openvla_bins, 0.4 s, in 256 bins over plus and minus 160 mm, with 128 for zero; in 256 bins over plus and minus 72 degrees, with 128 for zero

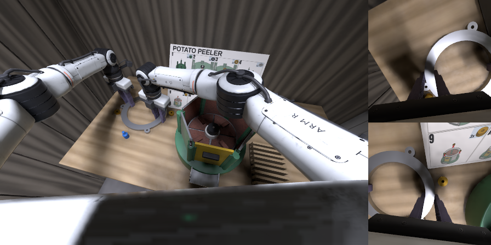R -123 -21 632, 0 56 83, 87 41 -27, 29. L -306 -109 692, 0 56 83, 87 41 -28, 29. Base. Head -3 56. Camera 524, 0 -56 -83

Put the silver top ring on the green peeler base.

128 126 124 128 128 128 38 128 125 124 128 128 128 0 128 128 128 128 128
